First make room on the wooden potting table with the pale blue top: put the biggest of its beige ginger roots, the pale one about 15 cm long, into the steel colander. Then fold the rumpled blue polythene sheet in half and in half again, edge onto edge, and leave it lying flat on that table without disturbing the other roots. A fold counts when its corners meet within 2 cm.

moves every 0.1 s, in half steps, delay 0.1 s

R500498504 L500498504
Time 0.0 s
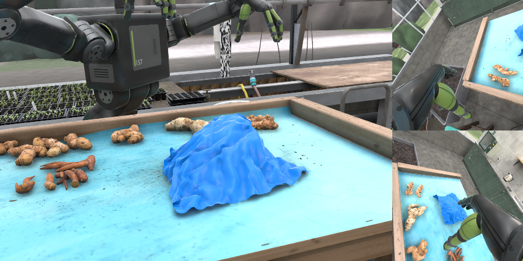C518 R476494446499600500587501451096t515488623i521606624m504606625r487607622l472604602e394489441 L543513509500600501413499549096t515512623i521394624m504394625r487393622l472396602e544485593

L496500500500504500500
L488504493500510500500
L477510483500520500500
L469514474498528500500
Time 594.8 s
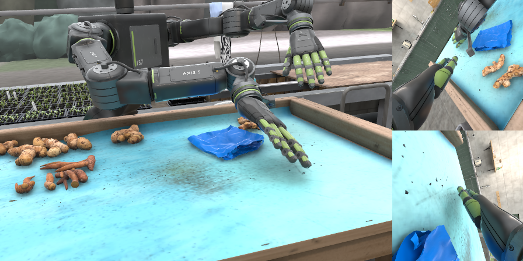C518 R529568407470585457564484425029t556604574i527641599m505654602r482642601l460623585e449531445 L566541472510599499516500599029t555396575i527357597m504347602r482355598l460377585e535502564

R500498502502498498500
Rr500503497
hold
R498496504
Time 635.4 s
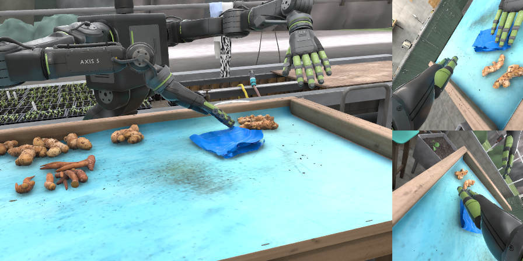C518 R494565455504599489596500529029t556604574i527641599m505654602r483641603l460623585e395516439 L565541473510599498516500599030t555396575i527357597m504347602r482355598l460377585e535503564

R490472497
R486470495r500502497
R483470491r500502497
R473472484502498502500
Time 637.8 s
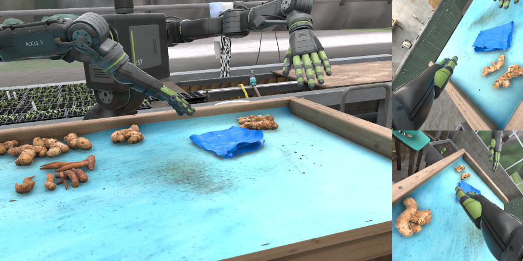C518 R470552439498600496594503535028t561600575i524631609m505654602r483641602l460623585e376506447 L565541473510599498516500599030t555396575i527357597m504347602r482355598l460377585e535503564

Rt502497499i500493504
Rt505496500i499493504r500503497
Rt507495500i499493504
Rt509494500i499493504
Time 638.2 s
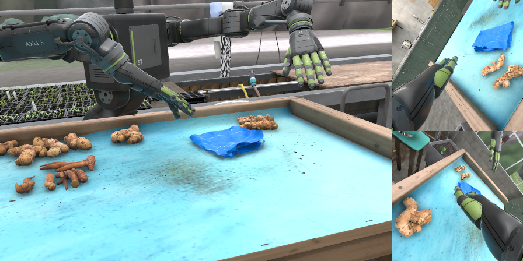C518 R470552439498600496594503535027t564596574i523622615m505654602r483642602l460623585e376506447 L565541473510599498516500599030t555396575i527357597m504347602r482355598l460377585e535503564

Rt509494500i499493503r500502497
Rt509493502i499495502m500498502
Rt513475516i498495503m499477517r500492508l500498503
Rt503449535i495494504m499424520r502449521l502480515
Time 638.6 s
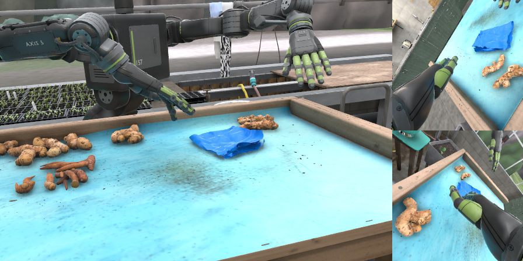C518 R470552439498600496594503535030t576587576i522614619m505651604r483642602l460623585e376506447 L565541473510599498516500599030t555396575i527357597m504347602r482355598l460377585e535503564

Rt475429544i494493504m501400483r505411500l511437514
Rt438429532m503424453r507416459l518422480
Rt446449513m502470456r505456446l513446459
Rt468472499l510483464
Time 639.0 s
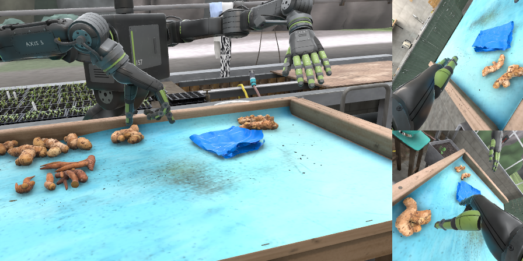C518 R470552439498600496594503535055t539506626i516607623m506545584r489543587l472544585e376506447 L565541473510599498516500599030t555396575i527357597m504347602r482355598l460377585e535503564

Rt491488497r500499489l504499486
Rt492498499i500498500r500500496l501500495
R506496506t493516501i499488502
R515496509502498498500t495517501i499487501l500500499
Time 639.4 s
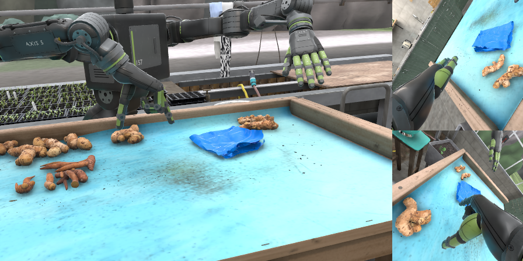C518 R470552439498600496594503535069t518490623i516604624m506543575r490540566l479539560e376506447 L565541473510599498516500599030t555396575i527357597m504347602r482355598l460377585e535503564

R529496516502498494500t499514500i500485501
R543496521501496490500t500512500i500487500
R551496525501496488500t500514500i500487500
R554496527501496488500t500508500i500488500
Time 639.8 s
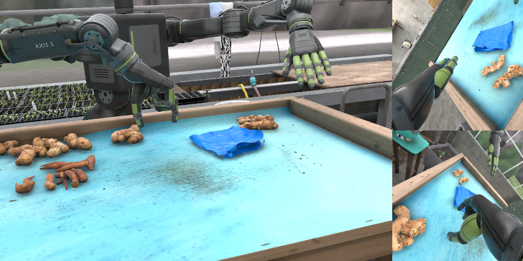C518 R478552442503600497593498537038t515511624i515584625m506543575r490540566l478539560e380508445 L565541473510599498516500599030t555396575i527357597m504347602r482355598l460377585e535503564

R554496527501496488500t500504500i500495500
R554496527501496488500t500502500i500495500
R555496525501498488500i500497500
R552496527501498488500t500499500i500499500
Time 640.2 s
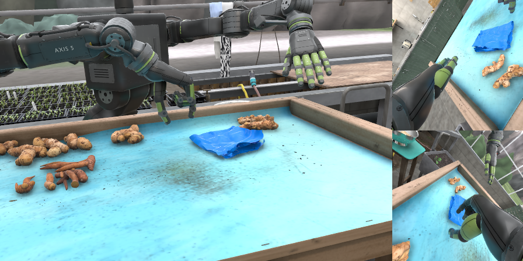C518 R490551448511599498591490540027t515518624i515575625m506543575r490540566l478539560e387511441 L565541473510599498516500599030t555396575i527357597m504347602r482355598l460377585e535503564

R549498525501498488500t500505499i500494499m500500498r500500499l500500499
R541500522501498490500t500501500i500499500m500501500r501500500l501500500
R533502520500500492500t500507499i500493499m500500499r500500499l501500499
R529502520501502490500t500500501i500502500m500500501r500500501l500500501e516502495
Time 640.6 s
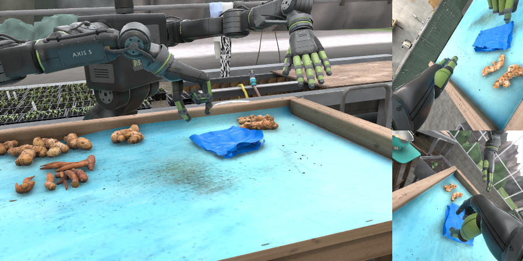C518 R500551452519598499590483541023t515520624i515572625m506543574r490540566l479539559e395515439 L565541473510599498516500599030t555396575i527357597m504347602r482355598l460377585e535503564

R529504522501502490500t500499500
R527504520501502490500
R527506522501502490500t500499500
R527504522501502490500
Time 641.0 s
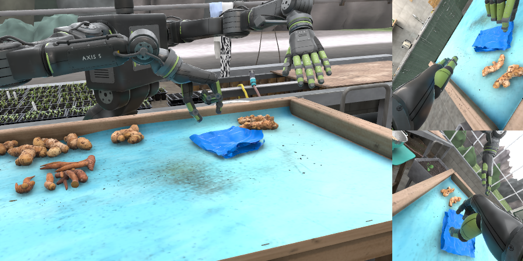C518 R507553456525597500589477539023t515520624i515574625m506543574r490540566l478539560e398516438 L565541473510599498516500599030t555396575i527357597m504347602r482355598l460377585e535503564

R527504522501502490500
R527504520500502492500
R525504518500502492500
R521502515500502492500
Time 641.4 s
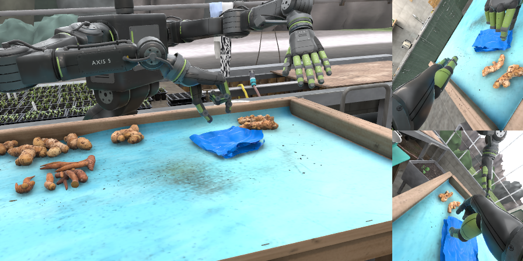C518 R513554460531595500588471538023t515520624i515574625m506543574r490540566l478539560e402518437 L565541473510599498516500599030t555396575i527357597m504347602r482355598l460377585e535503564

R513502513
hold
hold
R498498502498500498500
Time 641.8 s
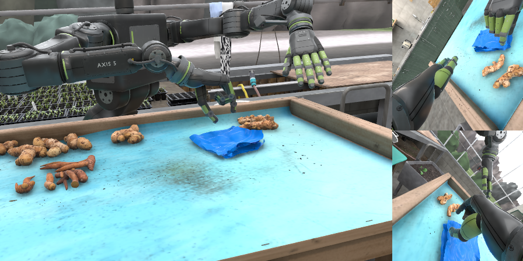C518 R515555462534594500587469537023t515520624i515574625m506543574r490540566l478539560e404519437 L565541473510599498516500599030t555396575i527357597m504347602r482355598l460377585e535503564

R500504502500504496500
R500512504502510492500
R498516506503512490500
R498518506503512490500
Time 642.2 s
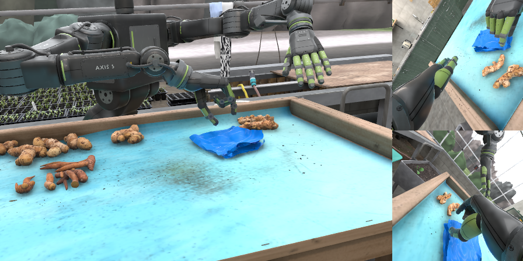C518 R515557462538593500588465533023t515520624i515574625m506543574r490540566l478539560e403520437 L565541472510599498516500599030t555396575i527357597m504347602r482355598l460377585e535503564

R500516506
R500514504500504498500
R500512502
R500512502
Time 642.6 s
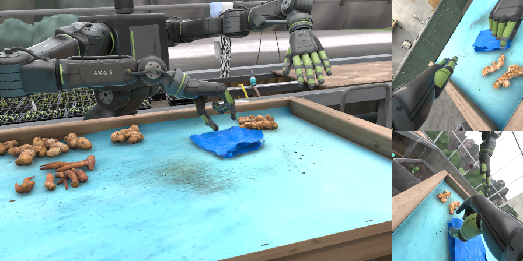C518 R516561462541591499588461528023t515520624i515574625m506543574r490540566l478539560e401521438 L565541473510599498516500599030t555396575i527357597m504347602r482355598l460377585e535503564

R500508502
R500506504
R500504504
hold
